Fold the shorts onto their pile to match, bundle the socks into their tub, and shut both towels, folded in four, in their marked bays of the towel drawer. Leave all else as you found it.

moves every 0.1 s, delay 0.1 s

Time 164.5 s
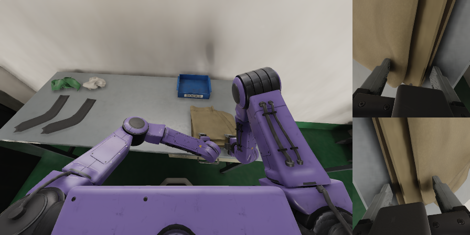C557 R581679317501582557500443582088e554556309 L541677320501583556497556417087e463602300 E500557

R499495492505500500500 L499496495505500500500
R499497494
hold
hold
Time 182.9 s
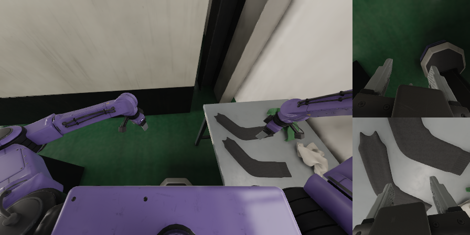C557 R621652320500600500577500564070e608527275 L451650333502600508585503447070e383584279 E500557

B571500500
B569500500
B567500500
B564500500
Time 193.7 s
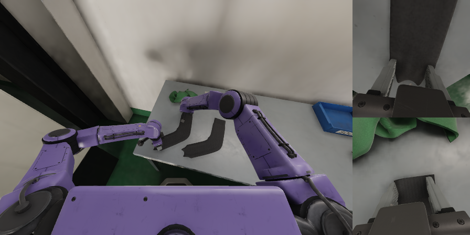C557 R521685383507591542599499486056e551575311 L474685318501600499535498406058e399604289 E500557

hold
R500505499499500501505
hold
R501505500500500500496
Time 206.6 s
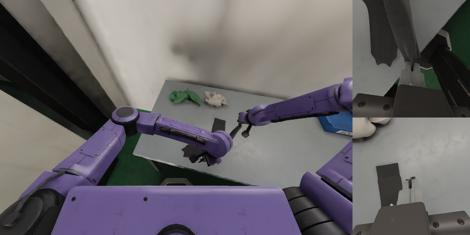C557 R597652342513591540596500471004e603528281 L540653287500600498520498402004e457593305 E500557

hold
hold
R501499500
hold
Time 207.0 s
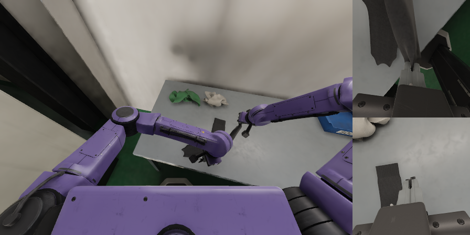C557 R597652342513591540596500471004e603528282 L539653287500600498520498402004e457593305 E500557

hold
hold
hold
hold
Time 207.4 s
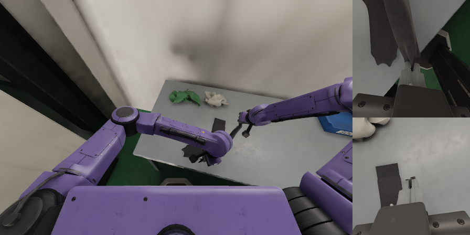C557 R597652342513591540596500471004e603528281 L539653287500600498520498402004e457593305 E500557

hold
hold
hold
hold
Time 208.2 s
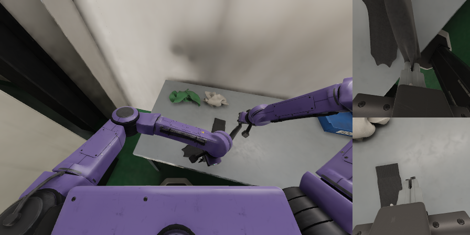C557 R597654343513591540596500471004e604530283 L539655287500600498520498402004e457594305 E500557

R492525509 L493524508e493515496
R492524510 L492524509e491516496
R491522511 L490523510e489513497
R491521511 L489522510e489513497
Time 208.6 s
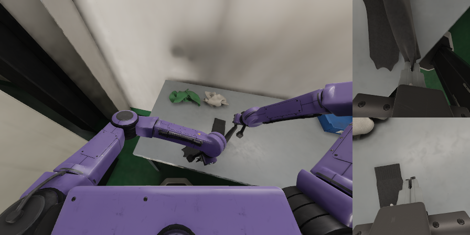C557 R594663346513591540596499471004e605538288 L537663290500600498520498402004e454599304 E500557

R490521511 L489521511
R489521512 L489521511
R488521512 L489520512
R488521512 L488520513
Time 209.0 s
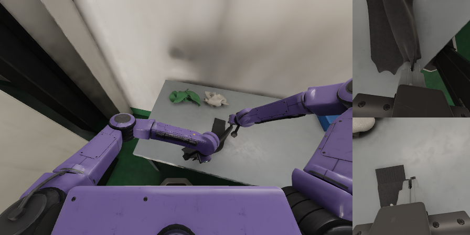C557 R591670350513591540596499471004e604545293 L533670294500600498520498402004e450602303 E500557

R487520513 L487520514e488510497
R487519514 L486519515e487510497
R486518514 L485518515e487509497
R486517515 L485517516e487507497
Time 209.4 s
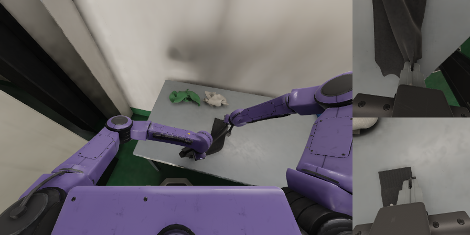C557 R587676354513591540596499471004e600551298 L529676298500600498520498402004e446605302 E500557

R486517516 L485517517e488506497
R485516517 L485517518e488506497
R485515517 L485517518e488505498
R488510512 L489512513e492504498
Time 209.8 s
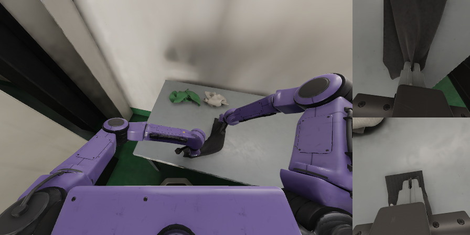C557 R582682360513591540596499471004e594557303 L524682304500600498520498402004e442607301 E500557

R493505507
L498501502501500500500
hold
hold
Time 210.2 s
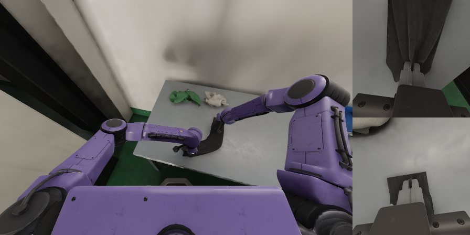C557 R580683362513591540596499471004e592559304 L522683306500600498520498402004e441608301 E500557

hold
hold
hold
R499501500 L499500500
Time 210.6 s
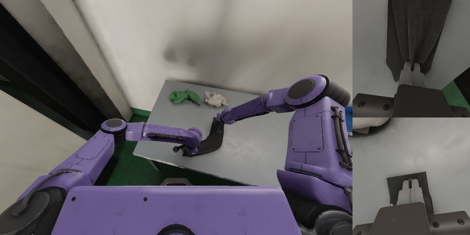C557 R580683362513591540596500471004e592559304 L522683306500600499520499402004e441608301 E500557

hold
hold
L500500501
hold
hold
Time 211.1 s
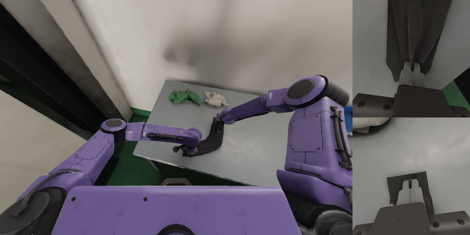C557 R580684362513591540596500471004e592559304 L522684306500600499520499402004e441608301 E500557

hold
R496500501 L499501500
R493501503 L499502500
R491502503
R493502503500500500510 L499502500500500500510
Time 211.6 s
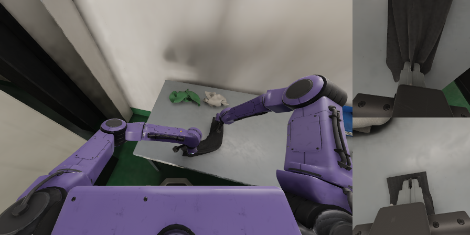C557 R578684362513591540596500471004e591559305 L522684306500600499520499402004e440608301 E500557

hold
hold
hold
R500501501500500500512 L500500500500500500512
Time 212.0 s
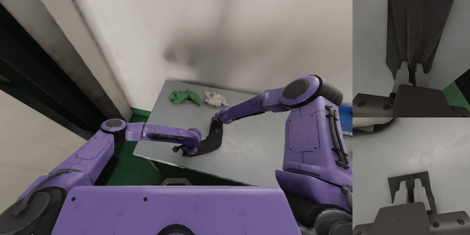C557 R577684363513591540596500471014e590560305 L522684306500600499520499402014e440608301 E500557

hold
R500500500500500500511 L500500500500500500511
R500500500
R500500500500500500512 L500500499500500500512
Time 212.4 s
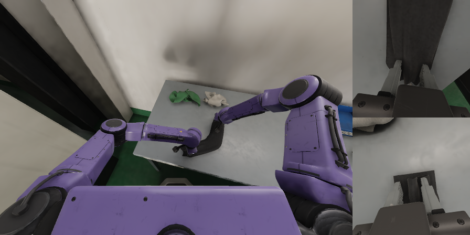C557 R577684363513591540596499471037e590560305 L522684306500600499520499402037e441608301 E500557

hold
R500500500500500500510 L500500499500500500509
R500499500 L500499500
R500498500 L500497501500500500503
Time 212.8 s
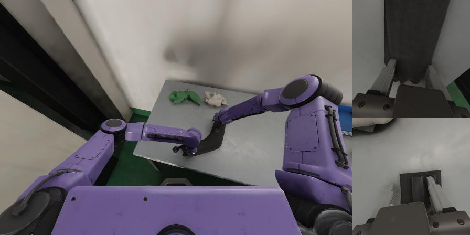C557 R577684363513591540596499471059e590559305 L522684306500600499520499402058e440608301 E500557

R501491499 L499491501
R501484497500500500504 L498483502
R501475495e500475494 L497475502e494489506
R502471492499499500500 L496471503500499500504e493488506
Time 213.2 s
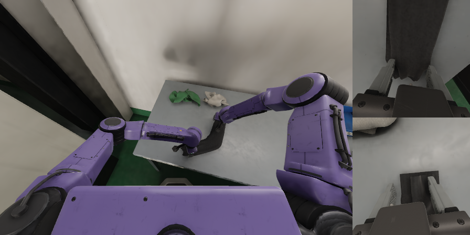C557 R577680362513591540596500471063e590555304 L521680306500600499520499402061e439605302 E500557

R502470491497497500500 L494471504499497500500e492487506
R503474489495494500503 L492473505499495500500e490486506
R505477486492490499500 L486476507500492501500e485486505
R509479483491488499500e482470492 L479478508500491501500
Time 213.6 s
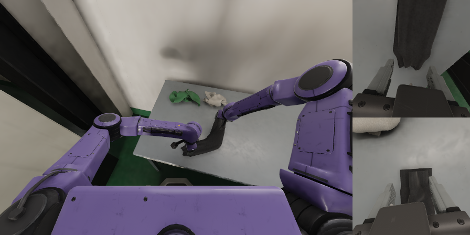C557 R578671358511592537597498477066e587545302 L519670308501600498525498403065e436601304 E500557

R512478480491487499500 L470479510500490501500
R515478477490487500503 L462480512500489500503
R517479474490487500500 L456480515500489500500e456484496
R518481470489486500500 L450481517500489500500e452484492
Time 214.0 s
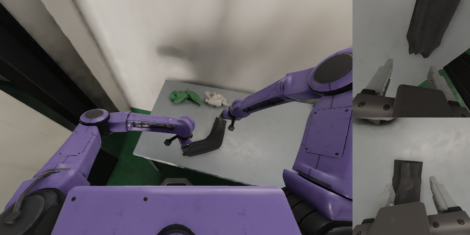C557 R584663351507596528600495491069e592537296 L508663312501600499537499407068e425595304 E500557

R520482467489486500500 L444481518500489500500e448483487
R519484467490487500500 L442482517499490501500e447484483
R513488476493490500500 L456486512499493500500
R507494486496495500504 L475493507499496501505
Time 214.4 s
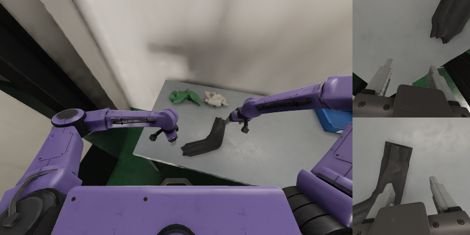C557 R589658341503598519600495507069e607536284 L490657317501600499547498412068e408591300 E500557

hold
L498500502500499501497
R501501501499500500497
hold
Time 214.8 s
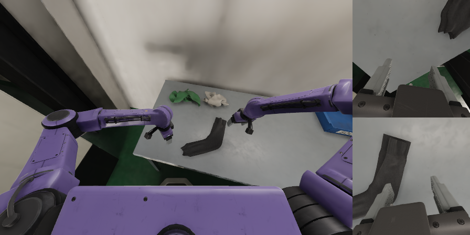C557 R590658340503599517600495508070e609536283 L488657318501600498548498412070e406590299 E500557

L499500499
hold
hold
hold
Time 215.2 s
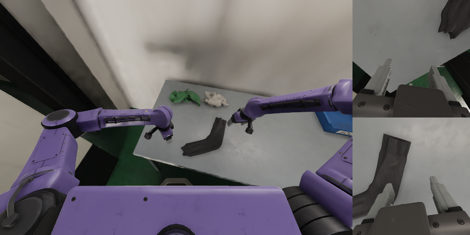C557 R590657340503599517600495508070e609536283 L488657318501600499548499412070e406590299 E500557

R484504491498492500503
R469508482495484499507
R457512476494478499500e487502513
R456514475493477499503e488506515
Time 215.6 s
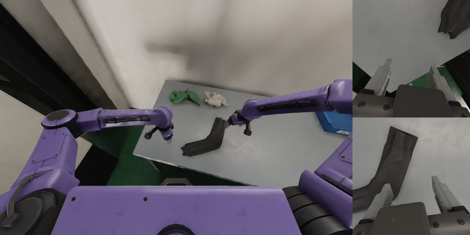C557 R582660335502599513597495522077e606536286 L488657318500600499548499412070e406590299 E500557

R458517476493476499500
R462519477492476500503
R465522478492476500500
R468524479493477500500
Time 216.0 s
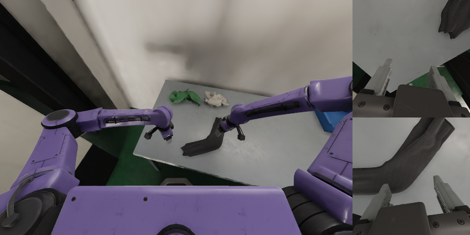C557 R569666327500600505588497548083e602539292 L488657318500600499548499412070e406590299 E500557

R471528481495480500500
R474531484497484500500e481521522
R480532487498488500500
R486531491499491500504
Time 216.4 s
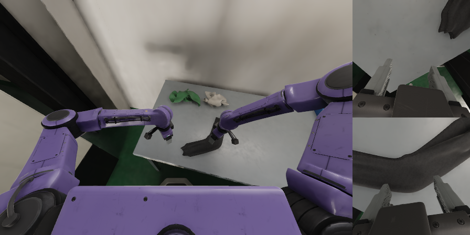C557 R561675321501600500576500565083e595546299 L488657318500600499548499412070e407590299 E500557

R493528494
R497524497
R500520499501500501497
R501516500
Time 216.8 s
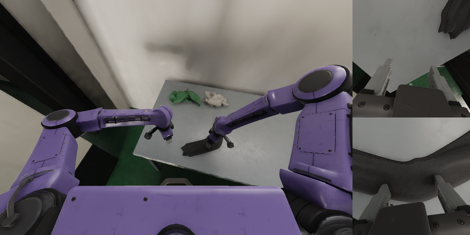C557 R559684320501600500573500568084e591552303 L488657318500600499548499412070e406590299 E500557

R501510500500500500500
hold
hold
R501504500500500500500
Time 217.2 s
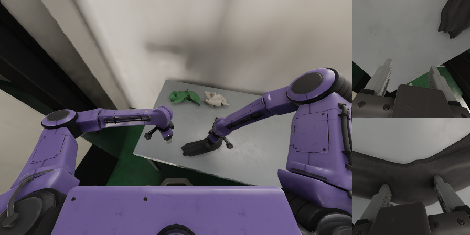C557 R559686320501600500573500568084e590554304 L488657318501600499548499412070e407590299 E500557

hold
hold
hold
hold
R501504500500500500490
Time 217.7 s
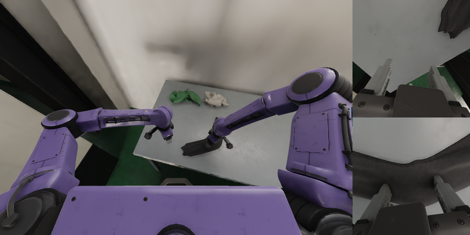C557 R559686320500600500573500568084e590553304 L488657318501600499548499412070e407590299 E500557

R501504500500500500490
R501504500500500500490
R501504500500500500490
R501504500500500500490
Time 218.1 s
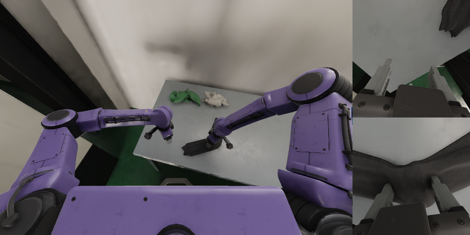C557 R559686320500600500573500568065e590553304 L488657318501600499548499412070e407590299 E500557

hold
R501504500499500500497
hold
hold
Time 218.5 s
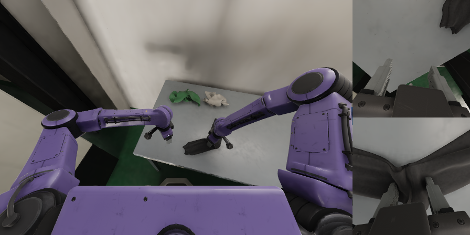C557 R559686320500600500573500568054e591553304 L488657318501600499548499412070e407590299 E500557

hold
R501504500500500500490
R501504500500500500490
R501504499500500500490
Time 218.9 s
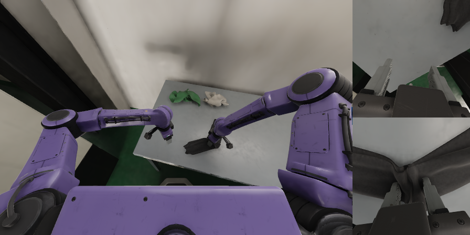C557 R559686320500600500573500568044e590553304 L488657318501600499548499412070e407590299 E500557

R501504499500500500490
R501504499500500500490e503504500
R501504500499500500490e503504500
R502504500499500500503e503504500
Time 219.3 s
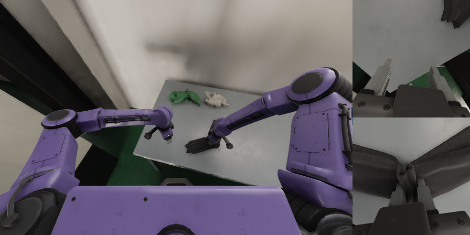C557 R559686320500600500573500568025e591554304 L488657318501600499548499412070e407590299 E500557

Re499503501
R501504500500500500490
R501504500500500499490
R501504499500500499490
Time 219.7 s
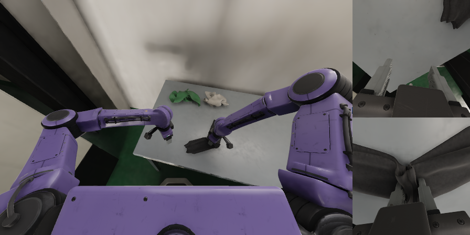C557 R559685320500600500573500569018e591553304 L488657318501600499548499412070e407590299 E500557

R501504499500500500491
R501504499500500500491
R501504500499500500494
R501504500499500500495
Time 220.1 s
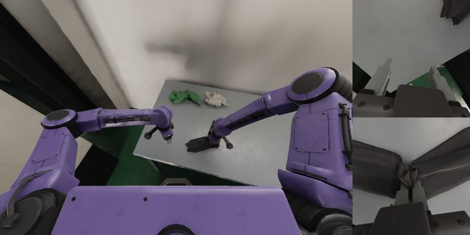C557 R559685320500600500573499569011e590553304 L488657318501600499548499412070e407590299 E500557

hold
hold
hold
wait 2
R501490500500502500500e507492495
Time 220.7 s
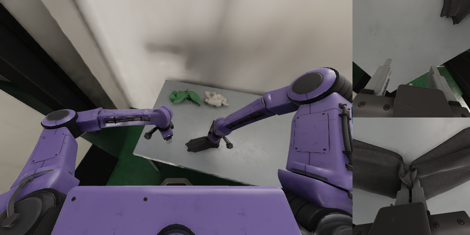C557 R559685320500600500573500569009e590553304 L488657318501600499548499412070e407590299 E500557

R500476501
R499464502500503500500
R499458502
R498458502500503500500
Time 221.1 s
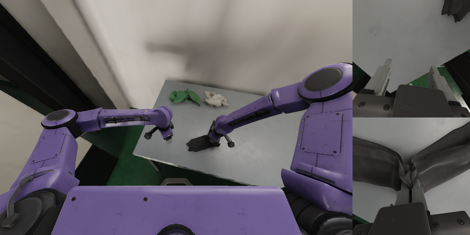C557 R559676320500600500574500567009e593546300 L488657318500600498548498412070e406590299 E500557

R498459503500503500500e514475480
R498461504500504500500
R498462506499505500500
R497462508499507500500
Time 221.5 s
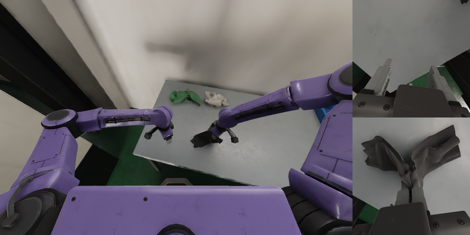C557 R558663322500600500577500564009e597538293 L488657318500600498548498412070e406590299 E500557

R496462509499508500500
R492462511500509500500
R489463513500510500500e500485488
R487464516500511500500
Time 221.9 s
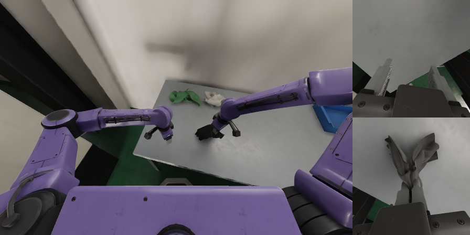C557 R556650325500600500583500556009e598531288 L488657318500600499548498412070e406590299 E500557

R486465518500511500500
R484466520500511500500
R484468521500510500500
R487478515
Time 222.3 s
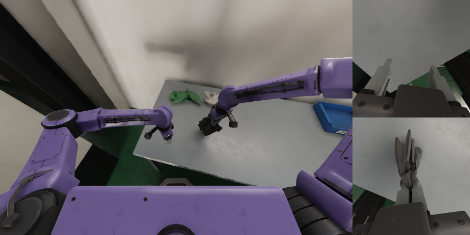C557 R551639332500600500589500545009e596527286 L488657318500600499548499412070e406590299 E500557

hold
R498496503500502500500
hold
hold
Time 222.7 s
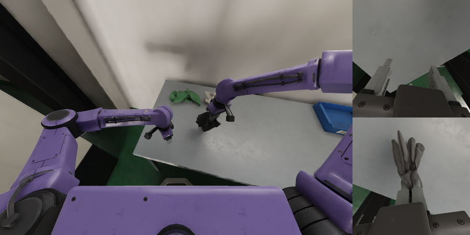C557 R549636334500600500591500543009e594526286 L488657318500600499548498412070e406590299 E500557

R500500500
hold
hold
hold
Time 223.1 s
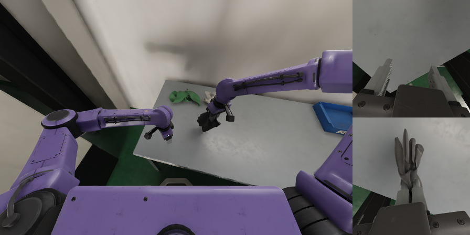C557 R549636334500600500591500542009e594526286 L488657318501600499548498412070e406590299 E500557

hold
hold
hold
hold
